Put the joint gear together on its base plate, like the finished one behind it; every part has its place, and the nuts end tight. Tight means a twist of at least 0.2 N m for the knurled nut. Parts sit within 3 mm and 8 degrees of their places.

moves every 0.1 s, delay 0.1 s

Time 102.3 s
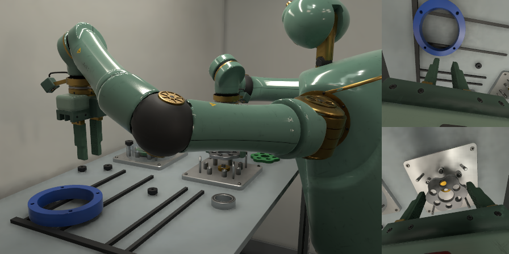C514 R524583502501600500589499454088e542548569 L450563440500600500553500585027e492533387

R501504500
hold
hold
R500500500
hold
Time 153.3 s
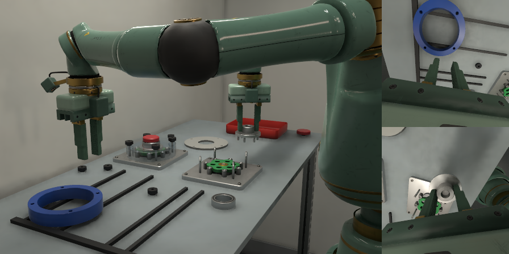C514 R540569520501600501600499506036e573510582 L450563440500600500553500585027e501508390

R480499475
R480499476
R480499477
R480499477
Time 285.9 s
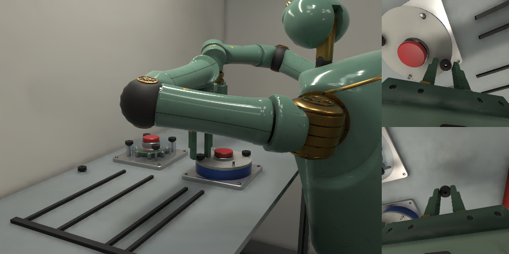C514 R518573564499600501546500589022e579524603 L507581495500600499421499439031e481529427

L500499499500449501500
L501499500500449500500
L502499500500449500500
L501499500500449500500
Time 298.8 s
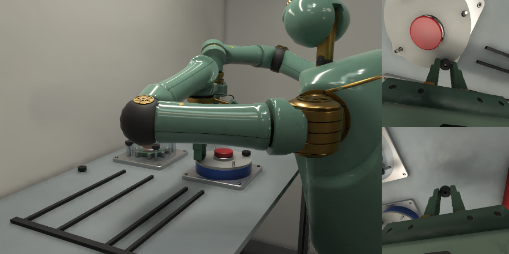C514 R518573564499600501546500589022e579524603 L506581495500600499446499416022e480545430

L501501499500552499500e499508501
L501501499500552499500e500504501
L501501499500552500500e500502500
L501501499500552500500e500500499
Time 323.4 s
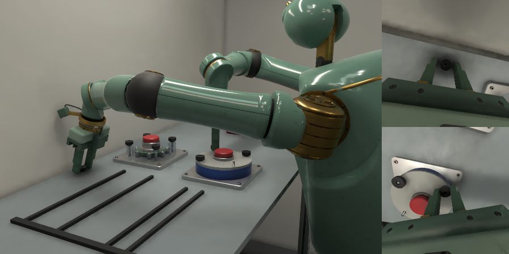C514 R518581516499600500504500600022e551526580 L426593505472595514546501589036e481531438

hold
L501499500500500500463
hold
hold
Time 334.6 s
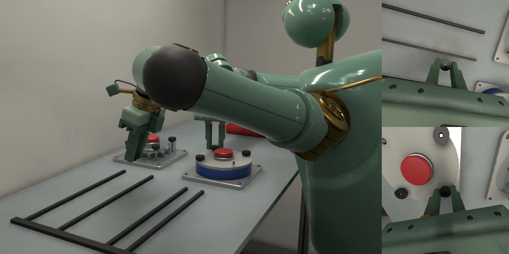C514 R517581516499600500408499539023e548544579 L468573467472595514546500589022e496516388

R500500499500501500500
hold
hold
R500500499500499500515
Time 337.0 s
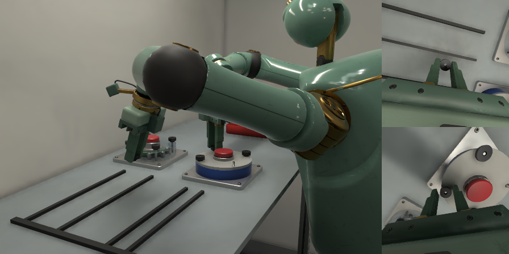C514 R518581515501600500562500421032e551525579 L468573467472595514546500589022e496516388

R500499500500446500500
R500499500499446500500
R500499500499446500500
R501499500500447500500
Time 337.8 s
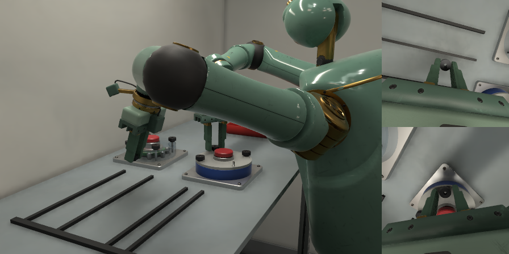C514 R518581515500600501577500564032e553519578 L468573467472595514546500589022e496516388

R501499500500447500500
R501499499500448500500
R500499499500455500500
R501500500500466500500
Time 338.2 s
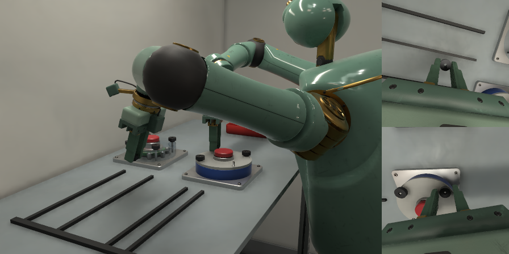C514 R518581515499600500510500599032e553517578 L468573467472595514546500589022e496516388

R501500500500481500500
hold
hold
R500499500500500500469
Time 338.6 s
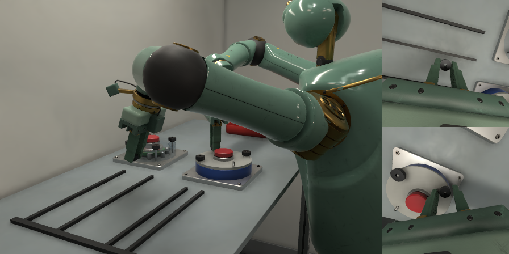C514 R518581516499600500486500599032e553516578 L468573467472595514546500589022e496516388

hold
hold
hold
R501499500500502500500
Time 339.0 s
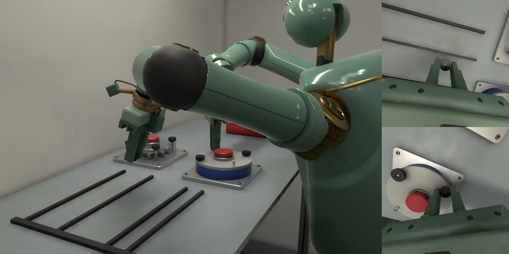C514 R518581516500600500486500599023e553516578 L468573467472595514546500589022e496516388

R501499500500513500500
R501499500500526500500
R501499500500539500500
R501499500500549500500
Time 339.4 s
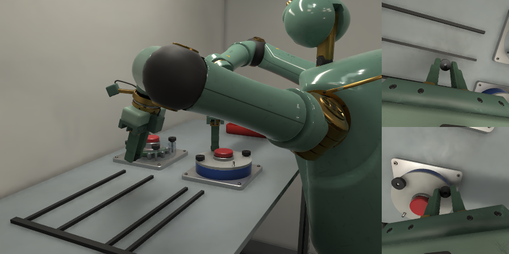C514 R518581515500600500521500598023e553517578 L468573467472595514546500589022e496516388

R500499500500554500500
R500499500500555500500
R500499501500555500500
R500499501500554500500
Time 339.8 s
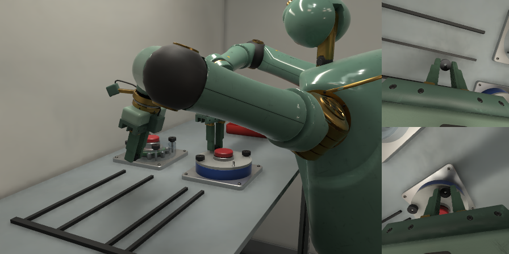C514 R518581515500600500585500552023e552520578 L468573467472595514546500589022e496516388

R500499500501553500500
R500500500501554500500e497509501
R500500500500554500500
R500500500500554501500
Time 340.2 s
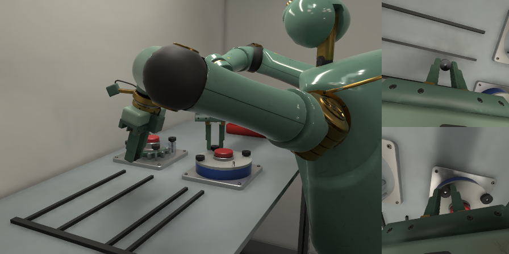C514 R518581515501600501597499476023e551523579 L468573467472595514546500589022e496517388

R500500500500554501500
R500500500500554500500
R500500500500554500500
R500500500500554500500
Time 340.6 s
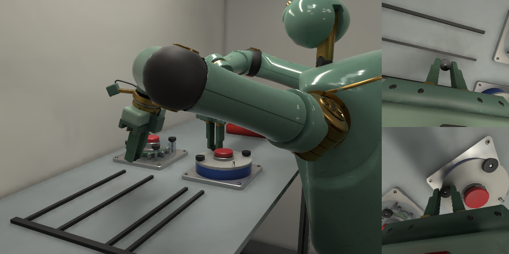C514 R518581515501600500551500414023e551526580 L468573467472595514546500589022e496517388

R500500500500555500500e497513501
R500500500500554500500
R500500500500553500500
R500500500500554500500
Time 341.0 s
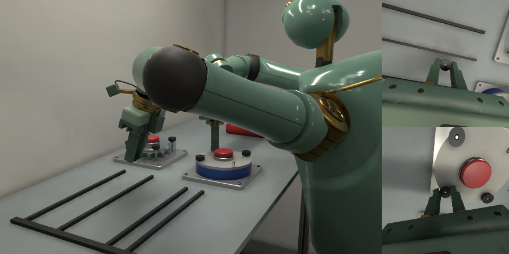C514 R517581515501600499473500404023e550531580 L468573467472595514546500589022e496517388

R501500500500554500500
R501500500500553500500
R501500500500554500500e498515499
R500500500500554500500
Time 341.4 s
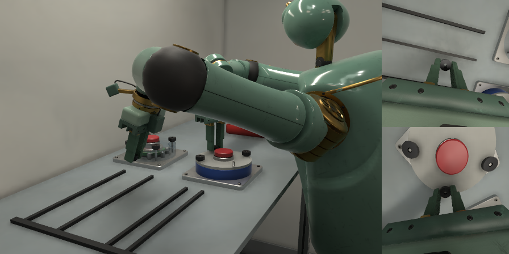C514 R517581515500600499412500452023e549537580 L468573467472595514546500589022e496517388

R500500500500554500500
R500500500500552500500
R501500500500545500500
R501500500500534500500
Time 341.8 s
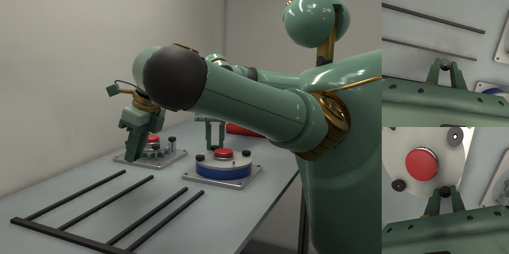C514 R517581515499600499403499525023e548542579 L468573467472595514546500589022e496517388

R501500500500519500500
hold
hold
hold
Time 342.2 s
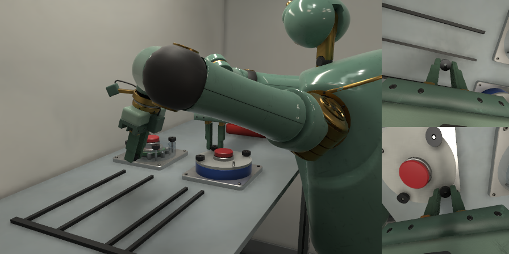C514 R517581515499600500409500541023e548543579 L468573467472595514546500589022e496517388

R501500500500500500514
R501500500500500500509
hold
hold
R500499500500493500500
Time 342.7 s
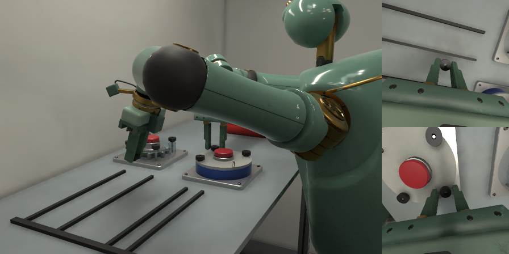C514 R517581515499600500409500541032e548543579 L468573467472595514546500589022e496517388

R500499500500480500500
R500499500500466500500
R501499500500455500500e501491501
R501500500500449500500
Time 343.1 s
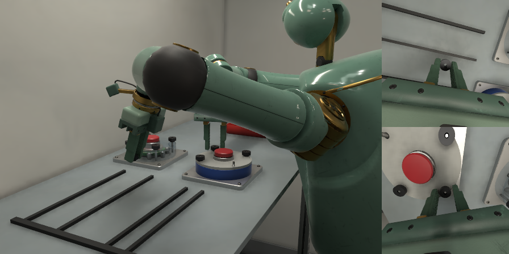C514 R517581515500600499400500505032e548540579 L468573467472595514546500589022e496517388

R500500500500447500500
R500499500500446500500
R501499499500446500500
R501499499500447500500
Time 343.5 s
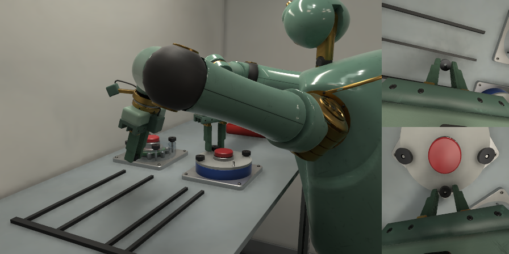C514 R517581515501600500426500433032e549534580 L468573467472595514546500589022e496517388

R501499500500447500500
R501499500499446500500
R501499500499446500500
R500499500500447500500
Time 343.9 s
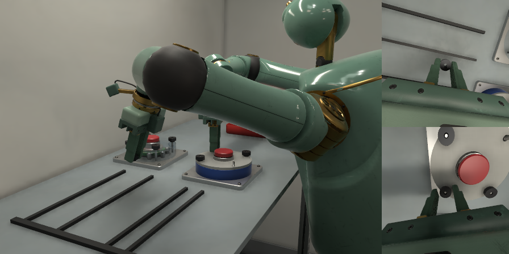C514 R518581515501600500496500400032e550529580 L468573467472595514546500589022e496517388

R500499500500446501500
R501500500500446500500
R501499500500446500500e502494500
R501499500500446500500
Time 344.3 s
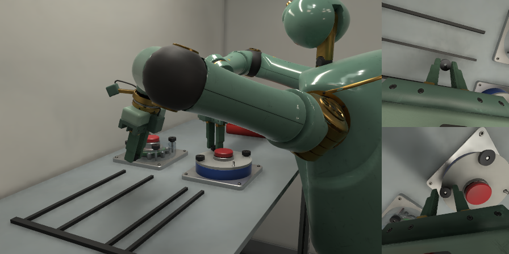C514 R518582515501600501569500428032e551525579 L468573467472595514546500589022e496517388

R501499500500446500500
R500500500500446500500
R500499500500447500500
R500499500500446500500
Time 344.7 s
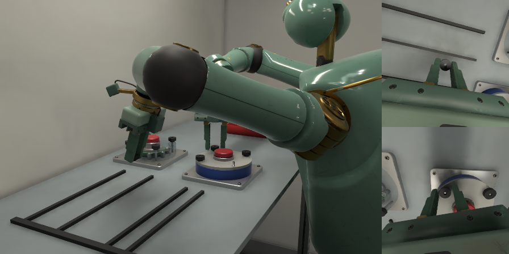C514 R518581515500600501600500499032e552521579 L468573467472595514546500589022e496516388

R501499499500446500500
R501499499500446500500
R501499500500446499500
R501499500500446499500
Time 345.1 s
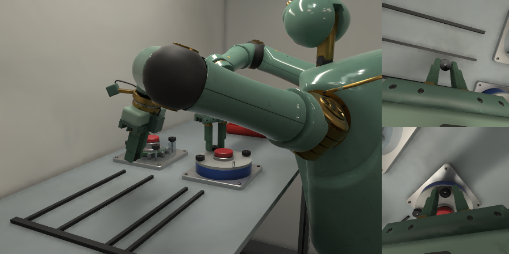C514 R518581515499600501570500571032e553518578 L468573467472595514546500589022e496516388

R500499500500446500500
R501500500500451500500
R501500500500460500500
R500499500500473500500
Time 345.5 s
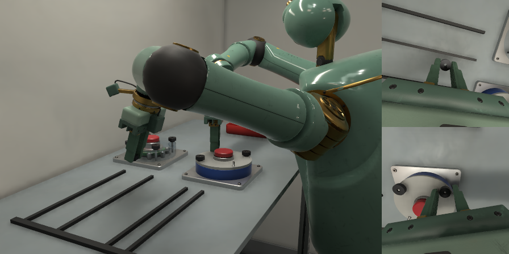C514 R518581516500600500503500600032e553516577 L468573467472595514546500589022e496516388

R500499500500488500500
hold
hold
R501499500500500500469
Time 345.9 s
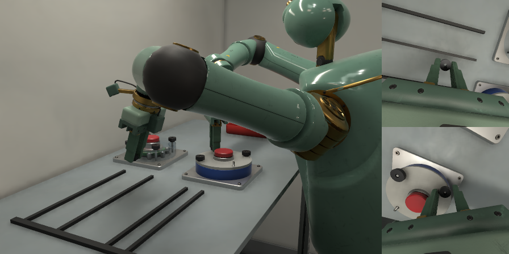C514 R518581516499600500486500599032e553516577 L468573467472595514546500589022e496516388

hold
hold
hold
R500500500500507500500
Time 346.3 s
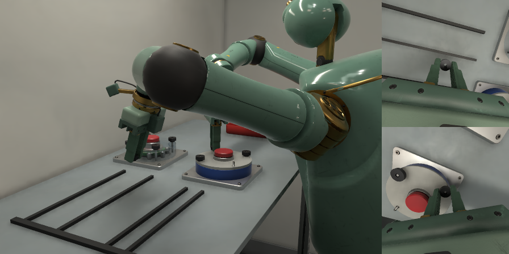C514 R518581516499600500486500599022e553516577 L468573467472595514546500589022e496516388

R500500500500520500500
R501500500500534500500
R501500500500545500500e498507502
R500500500501552500500
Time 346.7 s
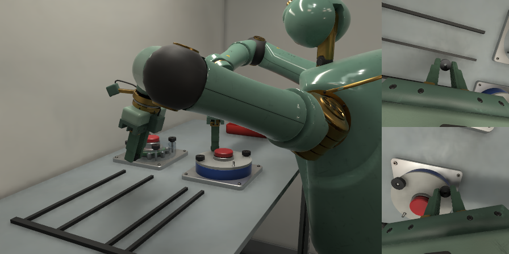C514 R518581515500600500522500597022e553517578 L468573467472595514546500589022e496517388

R500500500500553500500
R500500501500553501500
R500500501500554501500
R500500501500554500500
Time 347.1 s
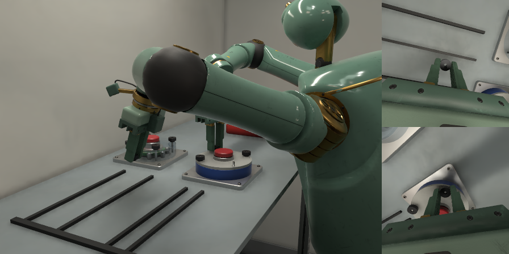C514 R518581515500600501585500553022e552520578 L468573467472595514546500589022e496517388

R500500501500554500500
R500500501500553500500e498510502
R500500501500554500500
R501500501500554500500
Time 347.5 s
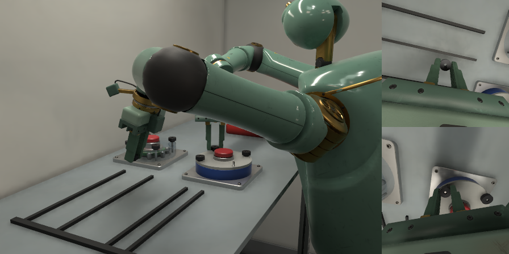C514 R518581515501600501597500476022e551523579 L468573467472595514546500589022e496517388

R501500501500554500500
R501500501500555500500
R501500501500555500500
R501500501500554500500
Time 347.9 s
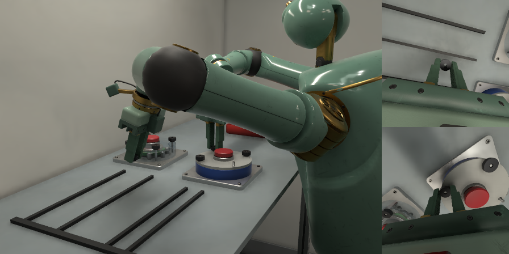C514 R518581515501600500550500414022e551527580 L468573467472595514546500589022e496517388

R501500501500554500500e498513501
R501500501500553500500
R501499501500554500500
R501500501500554500500
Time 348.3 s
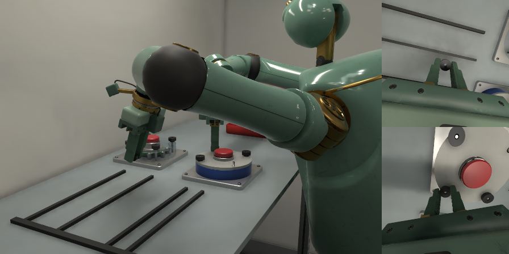C514 R517581515500600499473499404022e550532580 L468573467472595514546500589022e496516388

R501500501500554500500
R501500500500554500500 L501499500
R501500500500553500500
R501500500500554500500
